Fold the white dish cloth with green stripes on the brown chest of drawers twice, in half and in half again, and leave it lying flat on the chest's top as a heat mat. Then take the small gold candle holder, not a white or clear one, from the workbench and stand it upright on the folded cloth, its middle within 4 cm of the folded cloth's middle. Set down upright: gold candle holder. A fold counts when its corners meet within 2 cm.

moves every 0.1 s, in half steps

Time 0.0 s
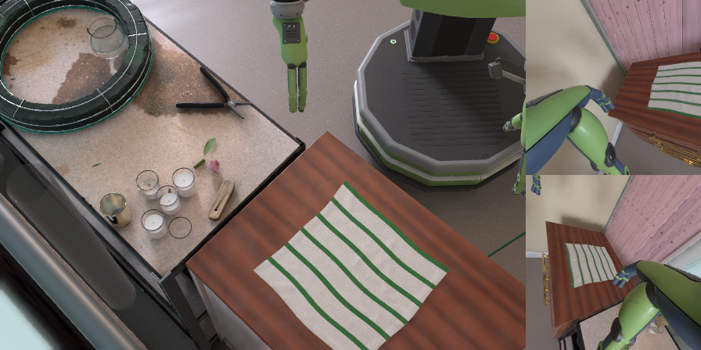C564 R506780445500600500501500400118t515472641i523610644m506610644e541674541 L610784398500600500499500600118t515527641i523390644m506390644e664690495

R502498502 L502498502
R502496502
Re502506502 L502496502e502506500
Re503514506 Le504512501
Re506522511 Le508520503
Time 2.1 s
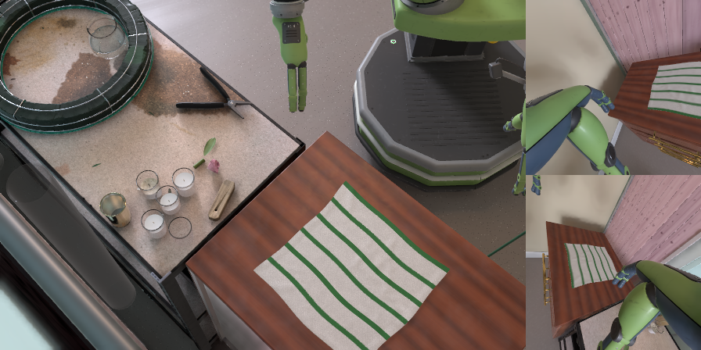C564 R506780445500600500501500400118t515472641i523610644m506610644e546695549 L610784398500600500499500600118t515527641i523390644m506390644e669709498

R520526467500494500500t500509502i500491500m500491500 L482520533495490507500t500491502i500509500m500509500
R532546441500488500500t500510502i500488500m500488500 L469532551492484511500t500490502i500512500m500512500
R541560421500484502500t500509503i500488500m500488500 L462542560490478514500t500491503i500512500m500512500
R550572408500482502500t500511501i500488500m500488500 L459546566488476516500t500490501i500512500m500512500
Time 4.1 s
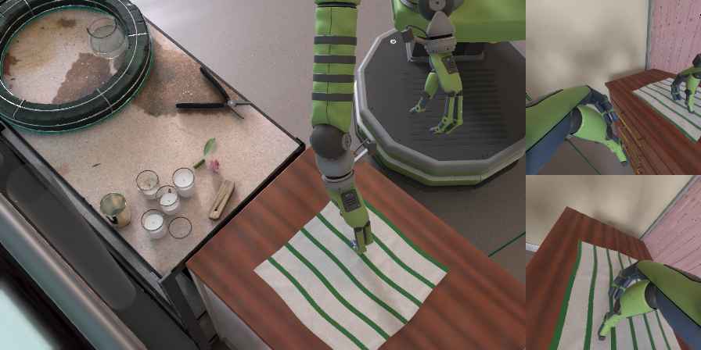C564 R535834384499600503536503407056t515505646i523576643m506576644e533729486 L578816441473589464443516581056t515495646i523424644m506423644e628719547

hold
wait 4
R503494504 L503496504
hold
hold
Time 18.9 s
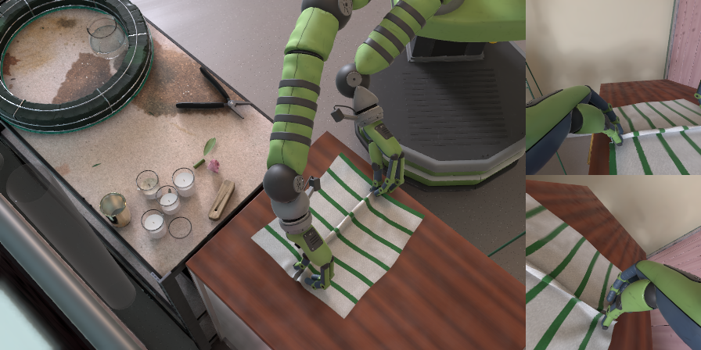C564 R510839360481597485569502428025t514521647i523563643m506559644e523761474 L552839409491580441422531555000t515467646i523454645m506454644e607774516

R506510497t501505500i500497501m500495500
R506510497t501505500i500497501m500495500
R506508497500500500500t501505500i500497501m500495500
R506506497498498498500t500505500i501497501m500495500
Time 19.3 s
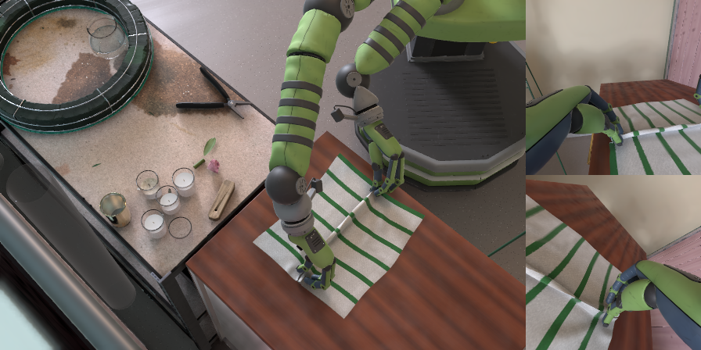C564 R510839359481597485569502428016t514525646i523558643m506552644e524761473 L552839409491580441422531555000t515467646i523454645m506454644e607774516

R504504497495498497500t500505500i501497501m500495500
R504504497495498495500t501505500i500496501m500495500
R504504499493498493500t501505500i500496501m500495500
R504504499493498493500t501505500i500495500m500495500
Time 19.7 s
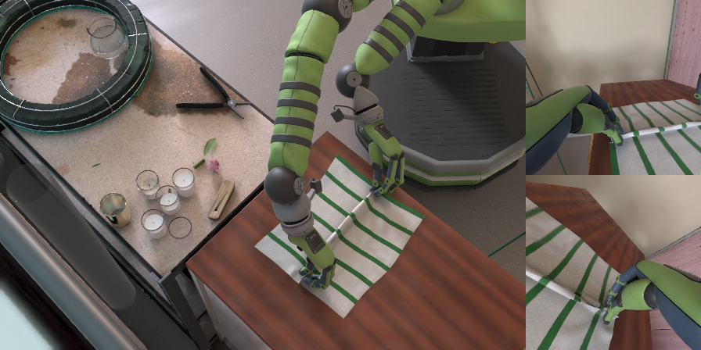C564 R511839358483597482570499428006t514528646i523553644m506546644e523762474 L552839409491580441422531555000t515467646i523454645m506454644e607774516

Rt501505500i500495500m500495500
R502504502497498496500i500494500m500496500
Rt500501500i500495500
Ri500494500m500497499
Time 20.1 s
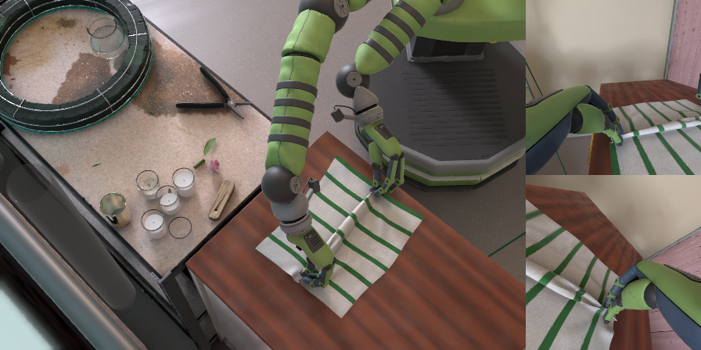C564 R511839358486597480570495429001t514529646i523547644m506543645e521763474 L552839409491580441422531555000t515467646i523454645m506454644e607774516

Rt501500500i500494500
Rt501505500i499497498m500497498
R501506504t501514500i498493496m500494497
Rt502523498i496489493m499492495
Rt502526497i496488493m499491495
hold
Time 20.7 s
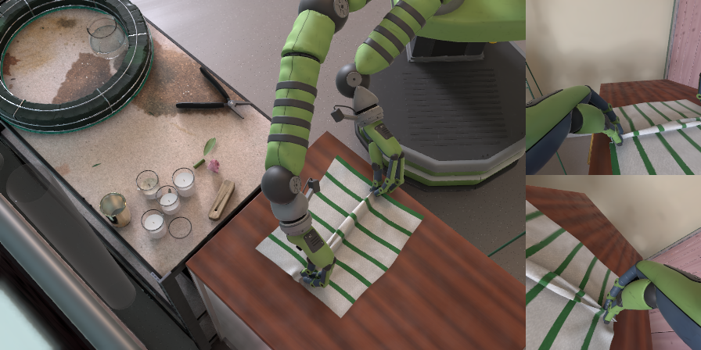C564 R512839358486597480570495429000t514529646i522544644m506542644e521763474 L552839409491580441422531555000t515467646i523454645m506454644e607774516

Rt502525498
hold
R500502502t502524498 L504504501t501477497i497515492
R501484504500500498500t502522498i498489494m499492495 L504486501t501478497i497515493
R501460504497500496500t502521498 L505462503499500496500t501479497i496514493m500507496
R501428506497502494500i498489495m499492496 L505428503497500494500i495513494
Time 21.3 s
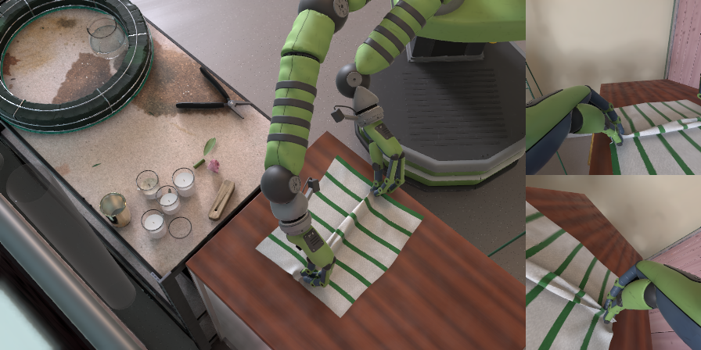C564 R512838358487597480570495429000t514529646i523544643m506543644e521762475 L552838408492581441423532555000t515467646i525455644m506454644e607773516

R499398508497502492500t502515500i498493497m499493497 L503400506495502495500t501485499i496510495m500506497
R501386508497502490500t501509500i499496498m500495498 L505388505495502495500t500491500i498507497m500504498
R499380510497504490500 L507386505493504493500
R500382516494506487500 L511386507490506489500
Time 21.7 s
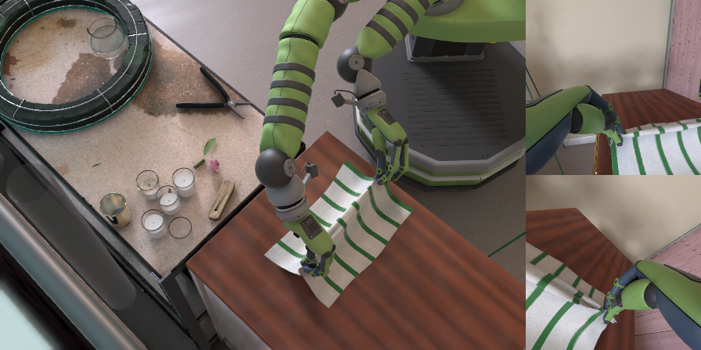C564 R511822359491597478569490428000t515529646i523545644m507543645e521755478 L552822409493579439424536555000t515467646i524454645m506454644e608765518

R499384522490510485500 L516388510488510488500
R498398529488512486500 L520400509488512486500
R498416529488512486500 L521416509488512488500
R499442522 L517446508490508489500t500491499
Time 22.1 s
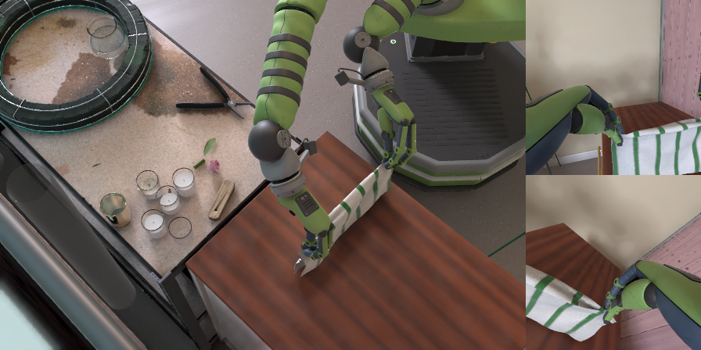C564 R511805362497596473563481425000t515529646i523544644m507543645e519746485 L555805410495576435430544557000t515467646i524454645m506454644e609755525

hold
hold
L502496502
R503496504
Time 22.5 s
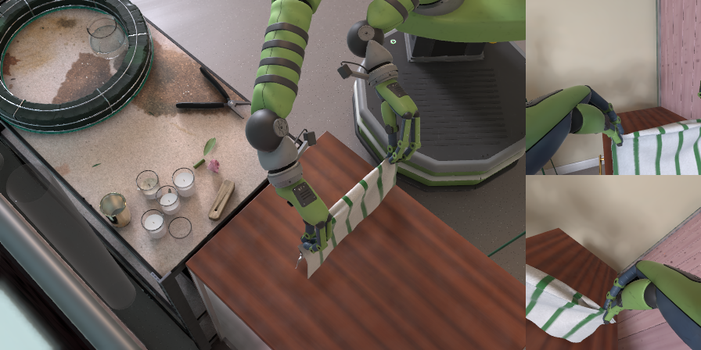C564 R511802363499596472562478424000t515529646i523544644m507543645e518743488 L556802410496574433433548557000t515467646i524454645m506454644e609752527

hold
hold
R502498502
hold
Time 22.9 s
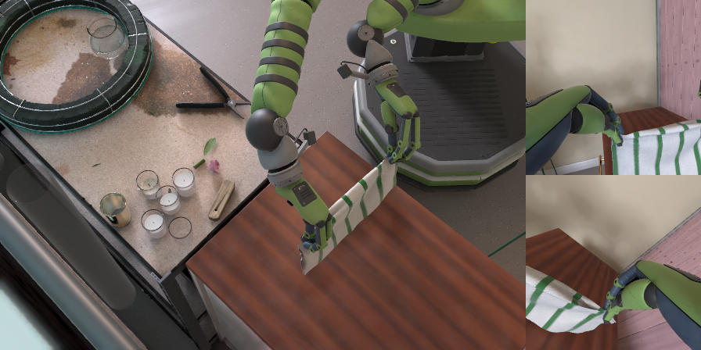C564 R511801364499596471562478424000t515529646i523544644m507543645e518743488 L556802410496574433433548557000t515467646i524454645m506454644e609752527

hold
hold
hold
hold
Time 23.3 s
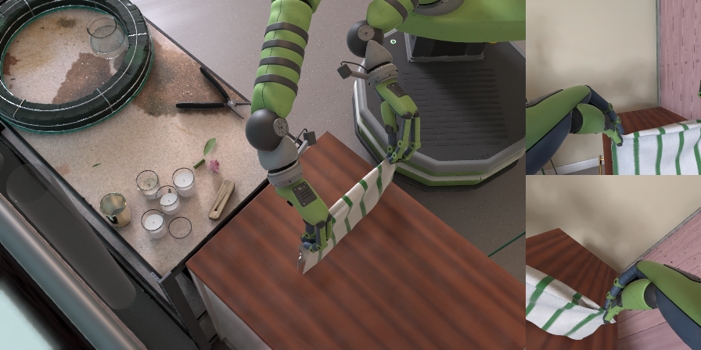C564 R511802364499596472562478424000t515529646i523544644m507543645e518743488 L556802410496574433433548557000t515467646i524454645m506454644e609752527

hold
hold
hold
hold
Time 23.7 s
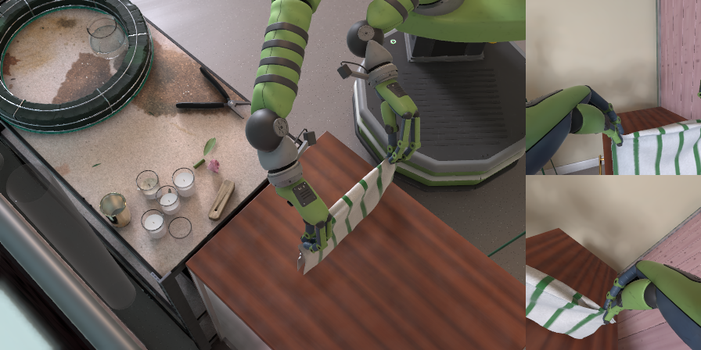C564 R511802364499596472562478424000t515529646i523544644m507543645e518743488 L556802410496574433433548557000t515467646i524454645m506454644e609752527

hold
hold
hold
hold
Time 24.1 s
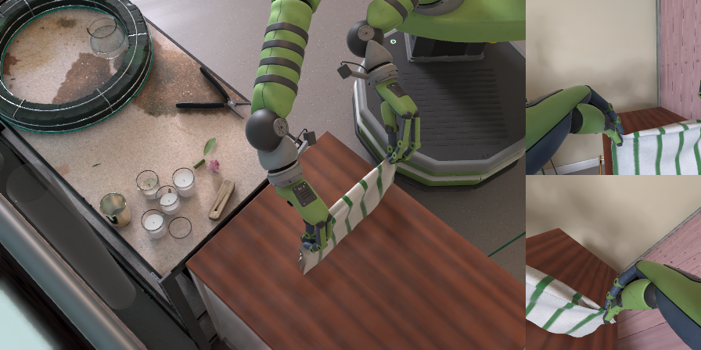C564 R511802364499596472562478424000t515529646i523544644m507543645e518743488 L556802410496574433433548557000t515467646i524454645m506454644e609752527

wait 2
Le505496491
Le510490482
Le514484474
Le518482469
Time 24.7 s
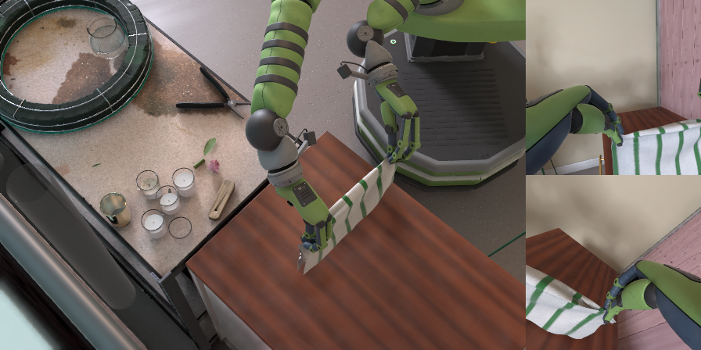C564 R511802364499596472562478424000t515529646i523544644m507543645e518743488 L556802410496574433433548557000t515467646i524454645m506454644e610751526

Le520482467
R501500504498502500500 L501500504e516488469
R492514513495502497500 L492514511498502498500e503506481
R479528523493500493500 L481530523495502495500e487530496
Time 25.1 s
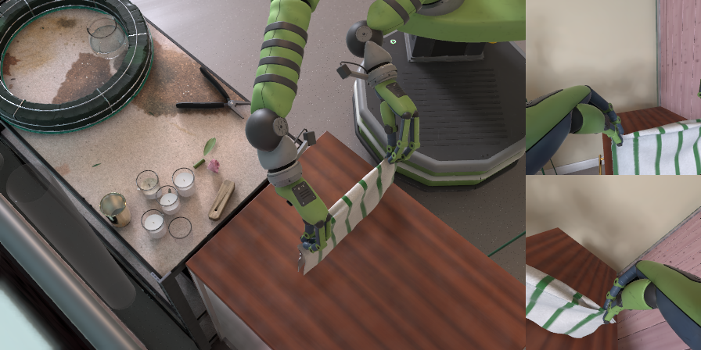C564 R511803364499596470561477424000t515529646i523544644m507543645e517743489 L555803410496574433433548557000t515467646i524454645m506454644e613748521

R468546533491500491500 L470548532491502491500e473554508
R461556538488500490500 L463560540488500490500
R458564544488500488500 L458568544486500488500
R454570549486500484500 L454574549484500486500
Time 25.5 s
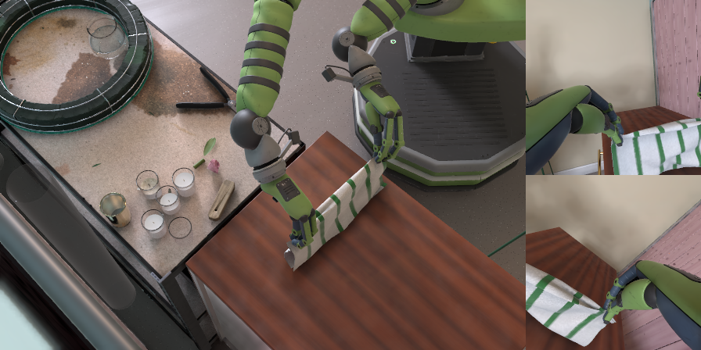C564 R505812370505594465559469426000t515529646i523544643m507543645e510747495 L549812416501570429436555554000t515467646i524454645m506454644e609757523

R451576553484500484500 L453578553484500486500
R449578554483500482500 L453580553484502486500
R449572554484500484500 L453576553486504488500
R449568554486500486500 L455570551491506491500e490594497
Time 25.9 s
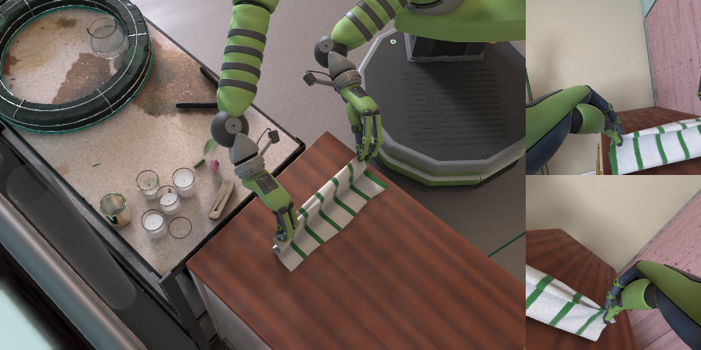C564 R497824377514589457556457429000t515529646i523544643m507543645e499757503 L542824423505564423442564549000t515467646i524454645m506454644e604774526

R451562553488500488500e456564545 L457562551494510499500e495566495
R451558553488500490500e463558542 L458556548499512504500e497540492
R453552551490500489500e467556539 L458550548501514506500e501528496
R451546551491500491500 L460546548501514508500e502522498
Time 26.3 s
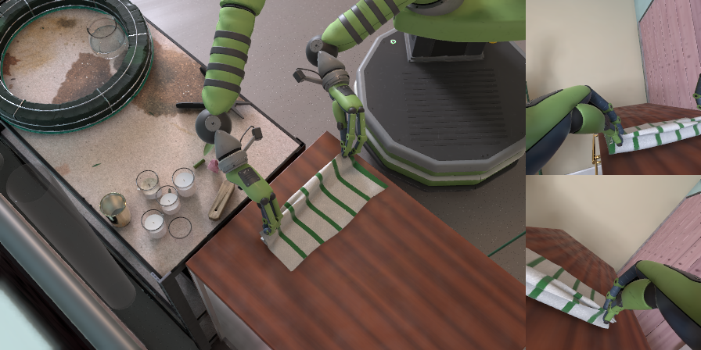C564 R489833385519586452553450432000t515529646i523544643m507543645e493766511 L534834431500563422444564552000t515467646i524454645m506454644e603783525

R452534549491500491500 L460534548503514508500e500516498
R454524549491500491500 L462522546503514508500e500508498
R460512544493500493500 L464510544503512508500e502504500
R465508537495500495500 L471504536503510506500e502502498
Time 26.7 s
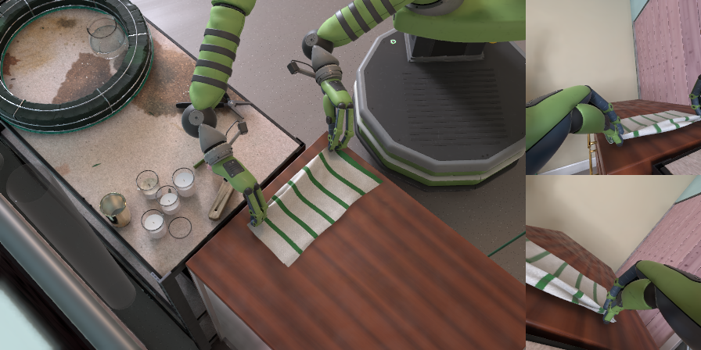C564 R482837392523582448551445434000t515529646i523544643m507543645e489772517 L527838438492564423446562557000t515467646i524454645m506454644e603784525

R477502525 L481500525
R488500514498500498500 L492500513500504502500
hold
R499500504t501511500i498494498m499494497
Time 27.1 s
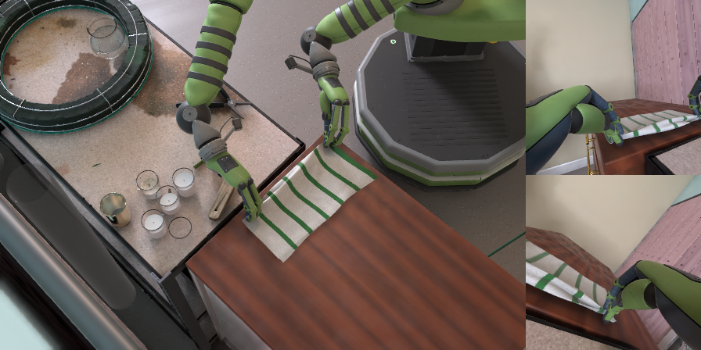C564 R480837394524582447550443435000t515529646i523545644m507543645e488774519 L525838440489564424446561558000t515467646i524454645m506454644e603784525

Rt501513499i498493497
Rt501516499i498492496m499493496
R502500502t501517499i498491496 Lt501489499i497508496m500505498
Rt501519498i497490495m499492495 Lt501487499i497509496
Lt501485499i497510495m500506497
Lt501483498i497512494
R507490495505500503500 L507490495502498502500t501481498i496513494m499507496
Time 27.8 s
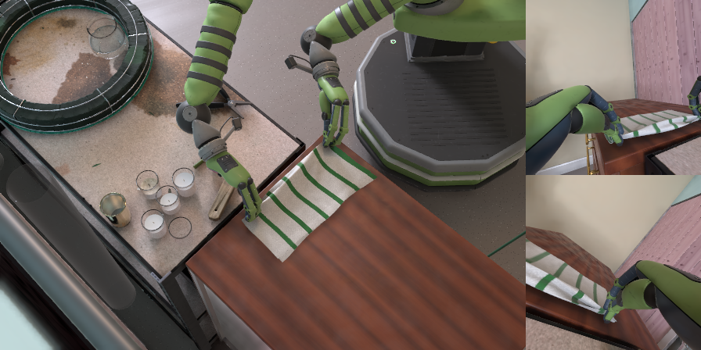C564 R480837394524582447550443435000t514530646i523544644m506543645e487774519 L525838440489564424446561559000t515467646i524454645m507454644e603784525

R516482486509500509500 L514482488505494503500
R529468474516500516500t502516499i498491496m500492496 L525468476507490503500
R539454464521500523500t501510500i499494497m500494497 L536456469509486505500t501486499i497510496m500506498
R548446457526502527500t501508500i499496498m500495498 L545448459511486507500t501491500i498507497m500504499
